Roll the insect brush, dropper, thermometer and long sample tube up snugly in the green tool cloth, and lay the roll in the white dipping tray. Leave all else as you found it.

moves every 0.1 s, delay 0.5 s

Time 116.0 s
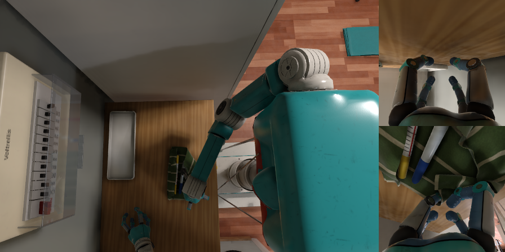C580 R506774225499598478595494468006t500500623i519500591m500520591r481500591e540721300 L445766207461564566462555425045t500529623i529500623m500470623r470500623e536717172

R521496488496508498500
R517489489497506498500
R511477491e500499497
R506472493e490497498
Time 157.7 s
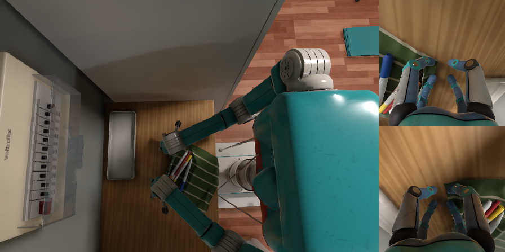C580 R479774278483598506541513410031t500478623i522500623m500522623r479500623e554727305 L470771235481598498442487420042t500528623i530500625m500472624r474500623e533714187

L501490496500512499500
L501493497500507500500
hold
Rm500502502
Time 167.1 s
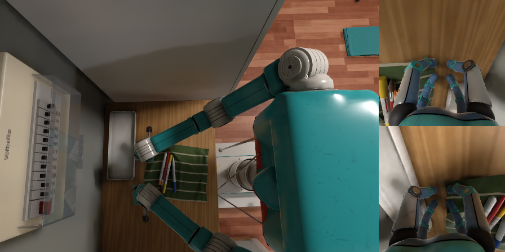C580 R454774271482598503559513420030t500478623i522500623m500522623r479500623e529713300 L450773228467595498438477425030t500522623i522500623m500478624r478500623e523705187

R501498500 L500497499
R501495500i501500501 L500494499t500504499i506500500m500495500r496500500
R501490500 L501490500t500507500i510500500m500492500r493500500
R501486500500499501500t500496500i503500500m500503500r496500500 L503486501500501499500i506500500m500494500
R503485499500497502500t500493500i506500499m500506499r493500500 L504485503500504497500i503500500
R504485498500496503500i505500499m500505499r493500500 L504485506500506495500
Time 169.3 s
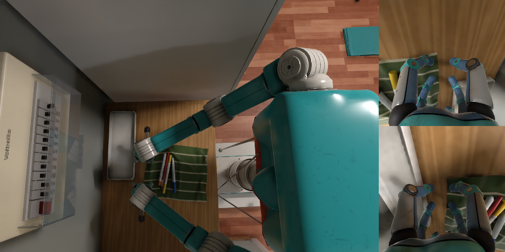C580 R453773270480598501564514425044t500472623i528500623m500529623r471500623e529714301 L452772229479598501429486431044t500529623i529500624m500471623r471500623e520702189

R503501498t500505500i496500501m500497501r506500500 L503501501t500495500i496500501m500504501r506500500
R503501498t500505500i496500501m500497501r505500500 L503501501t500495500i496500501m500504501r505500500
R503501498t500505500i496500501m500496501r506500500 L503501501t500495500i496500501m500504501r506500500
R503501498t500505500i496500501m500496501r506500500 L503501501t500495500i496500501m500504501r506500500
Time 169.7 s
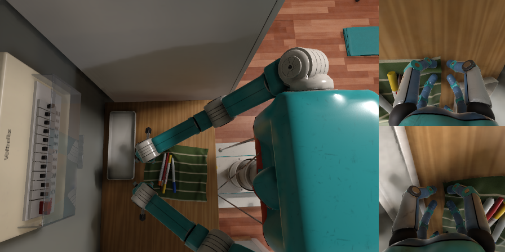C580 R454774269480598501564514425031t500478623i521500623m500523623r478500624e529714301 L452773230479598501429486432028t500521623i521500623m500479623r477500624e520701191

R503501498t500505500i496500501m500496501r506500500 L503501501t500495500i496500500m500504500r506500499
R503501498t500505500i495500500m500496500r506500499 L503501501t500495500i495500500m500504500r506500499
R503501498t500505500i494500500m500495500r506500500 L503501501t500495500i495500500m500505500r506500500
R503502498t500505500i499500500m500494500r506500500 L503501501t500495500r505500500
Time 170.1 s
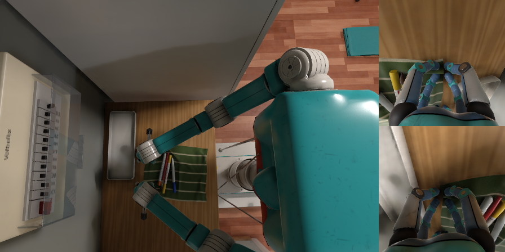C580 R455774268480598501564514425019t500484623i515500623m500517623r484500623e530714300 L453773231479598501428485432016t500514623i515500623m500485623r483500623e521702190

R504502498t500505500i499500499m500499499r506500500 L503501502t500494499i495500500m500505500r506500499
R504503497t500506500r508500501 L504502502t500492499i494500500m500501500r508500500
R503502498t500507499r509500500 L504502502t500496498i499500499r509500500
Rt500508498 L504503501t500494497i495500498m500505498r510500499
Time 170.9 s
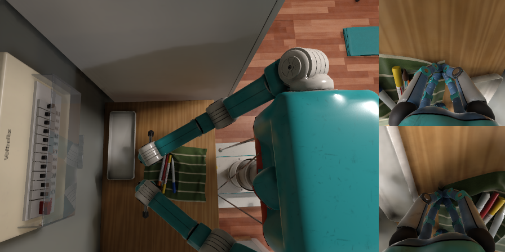C580 R456774266479598501564515425005t500493625i511500623m500511623r495500626e531715299 L455773233478598501429485432004t500508626i508500625m500490624r490500626e522703191

R502501500 L502501499
R502498500 L502498499
R503495500 L503495499
R504490500 L504489499t500488493i485500492m500515492r517500490
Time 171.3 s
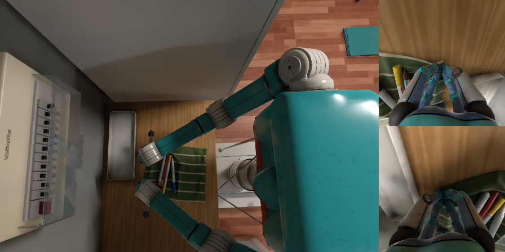C580 R456774266479598501564515425001t500493626i508500622m500508622r496500627e531715299 L455773233479598501428485432001t500506625i508500624m500491624r492500626e522703191

R505485500t500512493i492500496m500493496r515500492e506504499 L505484499t500490496i489500495m500511495r512500493
R507484501t500509495i496500498m500497498r511500495 L507483499t500491496i490500495m500510495r511500494
R507485500t500510495i495500498m500495498r513500494 L509485500
R505491501t500512494i493500497m500493497r514500493 L506490500
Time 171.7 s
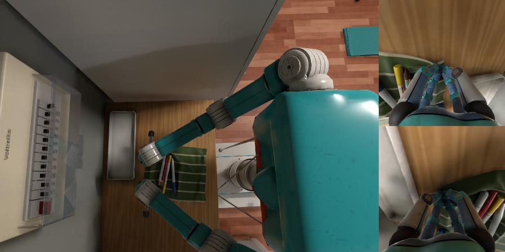C580 R457774266480598501564514425000t500493625i507500622m500507622r497500627e531715299 L456773233479598501428486432001t500506625i508500624m500491624r492500626e522704190

Rt500513493i492500496m500492496r516500492
R501498500t500514493i491500495m500490495r518500491
Rt500515492i490500494m500489494r520500490
Rt500514491i489500493m500488493r517500487
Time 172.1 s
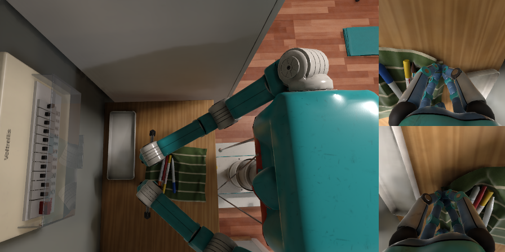C580 R459769266480598501564514425002t500493626i507500622m500508622r497500627e534717299 L458768233479598501428486432001t500506625i508500625m500491625r491500626e524706187

Rr516500486
Rt500511493i491500495m500491495r513500489
R500499500t500501497i501500499m500500499r501500494
R499500500t500489498i512500501m500511501r488500497
R497501501500500499500t500486499i515500502m500514502r484500499
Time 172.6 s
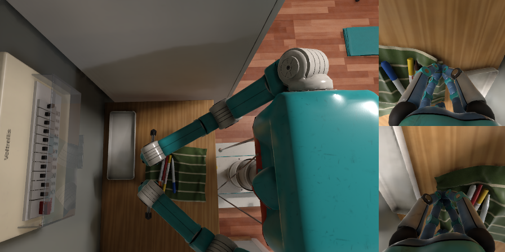C580 R460767266480598501564514425001t500493626i506500622m500508622r496500627e534718300 L459766233479598501429486432001t500506625i508500625m500491625r491500626e524707185

R494501502500500498500t500487500i513500502m500512501r486500500
R493501503500499498500t500493500
R494502503500499498500
R494503503500500498500
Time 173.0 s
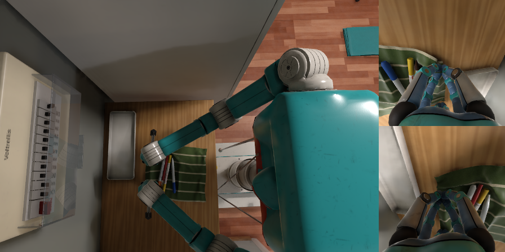C580 R460768266480598501564514425003t500492624i507500621m500508622r494500624e534718300 L459766233479598501428486432001t500506625i508500625m500491625r491500626e524707185

R495503502500500498500
R496504502
R498505502
R500507501
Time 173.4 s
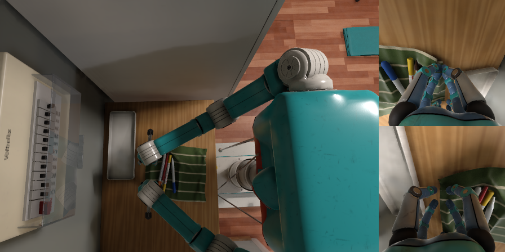C580 R457769267482598501565513425029t500479623i521500623m500521623r480500623e531716299 L459766233479598501428486432001t500506625i508500625m500491625r491500626e524707185

R501507500
R501505499
R501503499t500505500i495500500m500496500r505500500
R502502500
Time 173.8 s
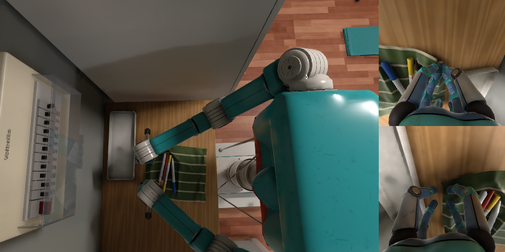C580 R455771268485599501565511425030t500478623i521500623m500522623r479500623e528713299 L459766233479598501428486432001t500506625i508500625m500491625r491500626e524707185

R503502500t500505500m500497501r505500500
R504501500t500505500i496500501m500497501r505500500
R504501500t500505500i496500501m500497501r505500500
R504501500t500505500i496500501m500497501r505500500
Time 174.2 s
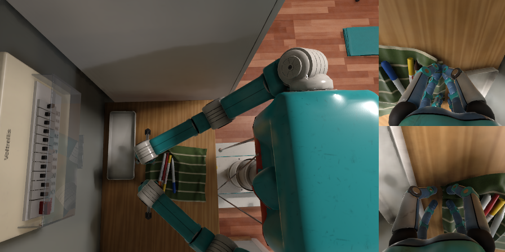C580 R455774268485599501565511425029t500479623i521500623m500521623r479500623e528713299 L459766233479598501429486432001t500506625i508500625m500491625r491500626e524707185

R504501501t500505500i496500501m500496501r505500500
R504501501t500505500i495500500m500496500r505500500
R504502501500500499500t500505500i495500500m500495500r505500500
R504502501t500505500i494500500m500495500r506500500
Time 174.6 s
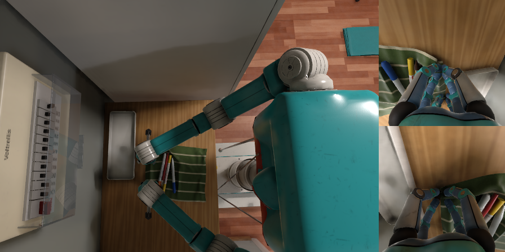C580 R456774268485599501565511425017t500485623i514500623m500515622r485500623e528713299 L459766233479598501429486432001t500506625i508500625m500491625r491500626e524707185

Rt500506500i494500500m500499500r507500499
R504502501t500507499i492500501m500500499r509500500
Rt500504498i498500499m500500499r511500500
R503503500t500508496i493500496m500492497r511500495
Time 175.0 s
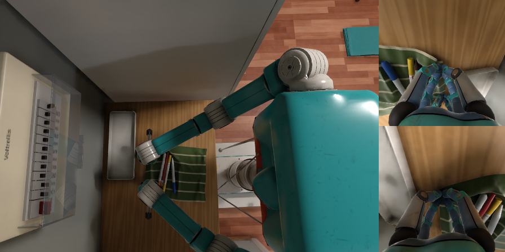C580 R456774268484599501566511425007t500491623i509500623m500512623r490500624e529714299 L459766233479598501428486432001t500506625i508500625m500491625r491500626e524707185

Rt500511494i488500492m500486494r515500490
Rt500514492i482500489m500482491r518500486
hold
R502502501
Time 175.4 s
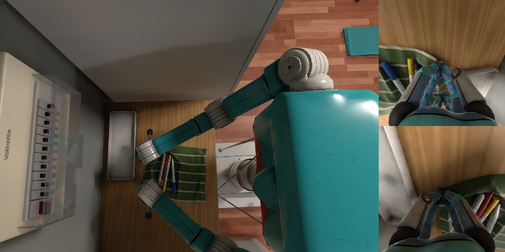C580 R457774268485599501566511425006t500493626i505500625m500512624r491500627e530714299 L459766233479598501429486432001t500506625i508500625m500491625r491500626e524707185

R502500501r517500489
R503498501
R504494501
R504489500
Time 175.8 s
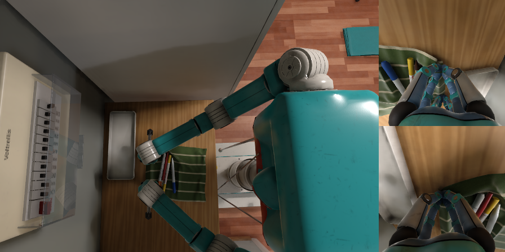C580 R457774268485599501566511425002t500494624i506500625m500510623r494500625e530714299 L459766233479598501429486432001t500506625i508500625m500491625r491500626e524707185

R504486500t500510495i487500492m500488494r513500492
R505486500t500507497i490500495m500492497r509500495
R505488500
R504491499t500508496
Rm500491496
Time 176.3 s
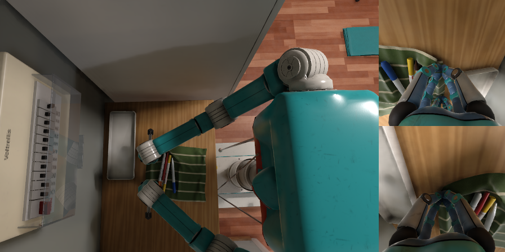C580 R458773268485599501566511425002t500494624i506500625m500510623r494500625e530715299 L459766233479598501428486432001t500506625i508500625m500491625r491500626e524707185

hold
R501498500
hold
hold
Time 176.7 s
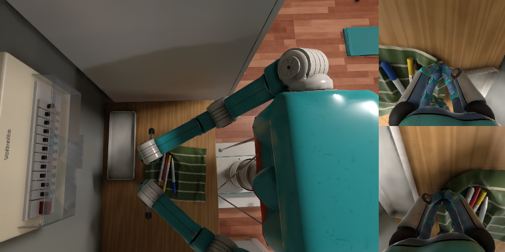C580 R460768268485599501566511425003t500494625i507500625m500510624r494500625e532716300 L459766233479598501428486432001t500506625i508500625m500491625r491500626e524707185

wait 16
R502495500 L502496500
R505492500500500501500 L505493500
R507490501 L507491499
R510489501500501502500 L509490499500500499500
R510488500 L510489500e506506497
R511489499500500501500 L510489500e507506497
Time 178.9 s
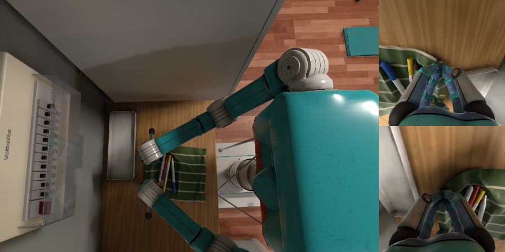C580 R460767267485599501566511425003t500494625i507500625m500510624r494500625e532716300 L459766233479598501428486432001t500506625i508500625m500491625r491500626e524707185

R511489499500500501500 L510490500
R511490499500500501500 L511491499
R512491499500500501500 L512491500
R513491499500500501500e512506498 L512490500
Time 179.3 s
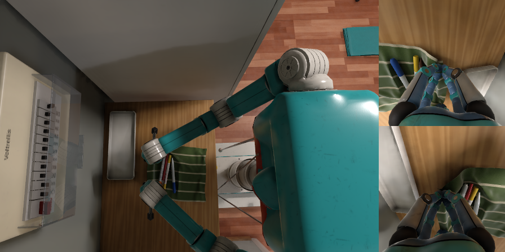C580 R463764268483599501565512425003t500494625i507500625m500510624r494500625e535718301 L462763232480598501428486432001t500506625i508500625m500491625r491500626e525709183

R513492499 L512491499501500500500
R513492499500500501500 L512493499
R511493500 L510494499500500501500
R507495501 L507495500
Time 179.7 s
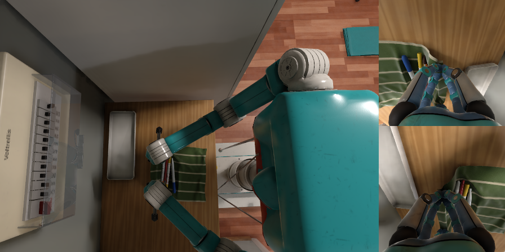C580 R467760267482598501565513425003t500494625i507500625m500510624r494500625e539720302 L466759232480598501428486431001t500506625i508500625m500491625r491500626e528711182

R504497500 L504496500
hold
hold
hold
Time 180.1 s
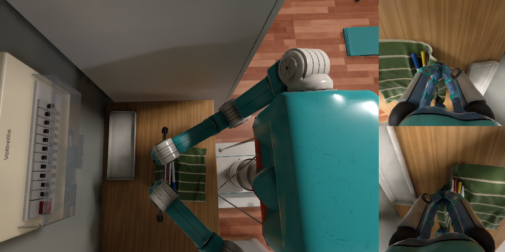C580 R473757266480598501564514425003t500494625i507500625m500510624r494500625e543723301 L471757232480598502428487431001t500506625i508500625m500491625r491500626e531714179

hold
hold
hold
R505500500500500502500 L505500500500500501500
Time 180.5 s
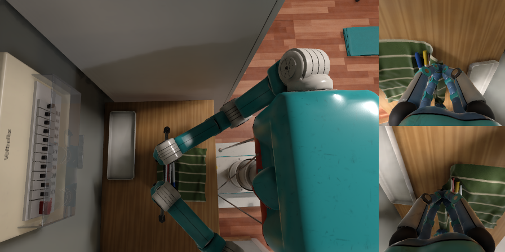C580 R474757267480598501564514425003t500494625i507500625m500510624r494500625e545723301 L472756232479598502429486431001t500506625i508500625m500491625r491500626e532715178

R510501499500500503500 L510502500500500503500
R516503499500500504500 L516504499500500504500
R519505499501500505500 L519505498500500505500
R519507499501500506500 L520507498500500506500
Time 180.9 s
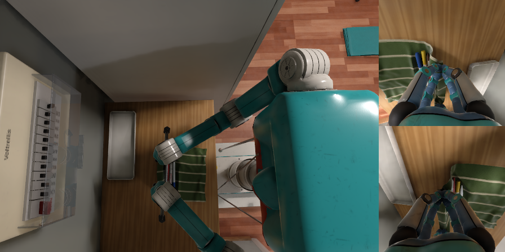C580 R474757267480598501564514425003t500494625i507500625m500510624r494500625e545723301 L472756232479598502429486431001t500506625i508500625m500491625r491500626e532715178

R518508499500500507500 L519508499501500507500
R518510499500500507500 L517510499501500507500
R517511499501500508500 L517511499500500508500
R515512499501500509500 L516512499500500509500
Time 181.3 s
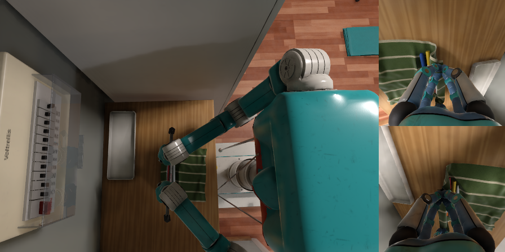C580 R479758266476597501564517425003t500494625i507500625m500510624r494500625e549725302 L477758231475597502429483431001t500506625i508500625m500491625r491500626e535717177

R513513499500500509500 L514512500501500509500
R511512500500500508500 L511512500501500508500
R508511500500500506500 L508511499500500506500e516505497
R506509500500500505500 L506508499500500504500
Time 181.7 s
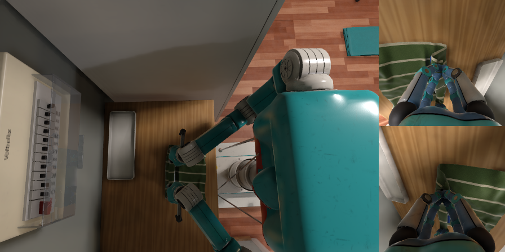C580 R486763265466594502561524425003t500494625i507500625m500510624r494500625e559729306 L484762231465594503431477431001t500506625i508500625m500491625r491500626e544722172

R505507500500500504500m500492496 L505506500500501503500t500492496i490500495m500510495r511500494
Rt500501498i497500497m500498498r502500497 L502503500500500502500t500499497i497500497m500503497r504500496
Rt500487500i511500499m500510500r488500499 L501500500500500501500t500513499i511500499m500490499r490500498
Rt500479498i521500498m500518499r479500498 Lt500520499i520500499m500482499r481500498
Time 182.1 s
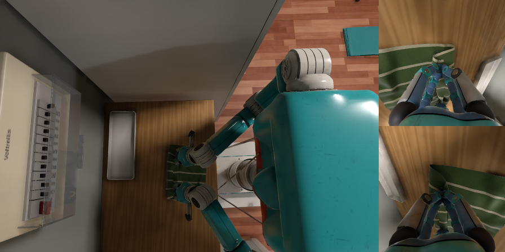C580 R491768265454589503558532425003t500494625i507500625m500510624r494500625e569731309 L489768230454589504435469431001t500506625i508500625m500491625r491500626e552726168

Ri522500499m500519500r480500500 Lt500522498i521500499m500480499r480500498
Rt500488499i515500500m500513500 Lt500513499i514500500m500487500r486500500
Ri507500500m500506500r493500500
Lr498500500
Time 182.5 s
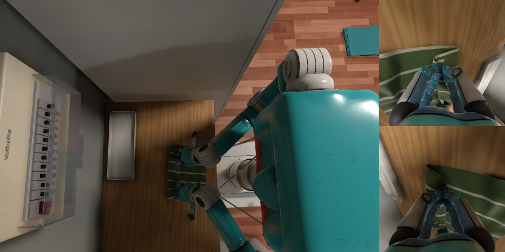C580 R492771265450587503556535425005t500492625i507500625m500510624r493500624e572731311 L491771230450587504436466431003t500507624i508500624m500490624r491500625e556727167

hold
R501498500 L500497501
R501496500 L500496501
R501492500e502500496 L500492500
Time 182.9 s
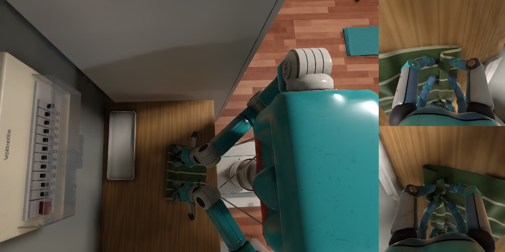C580 R492771265451587503556535425042t500472623i527500623m500528623r473500624e572731311 L491771230450587504436466431043t500528623i527500623m500472623r473500623e556727167

R500488500 L500488500
R500484500 L500483500
R500481501 L501481500
R500486501 L501486500
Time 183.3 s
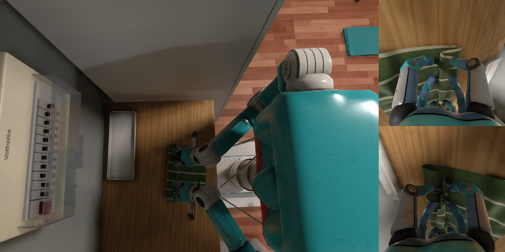C580 R492771265451587503556535425044t500471624i528500623m500529623r472500623e572731311 L491770231450587504436466431044t500529623i529500623m500471623r472500623e556727167

hold
hold
hold
hold
